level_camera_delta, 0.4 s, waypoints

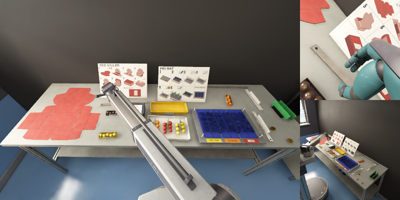R -301 721 701, 0 100 0, -30 0 95, 34, tips 15 23 122, 23 72 123, 6 73 123, -9 31 78, -18 32 70. Base. Head 1 46. Camera 832, 0 72 70, 100 0 0

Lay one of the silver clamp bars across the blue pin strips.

R484500534500524500501t500500501i500500501m501500500r500500500l501500500 E500500
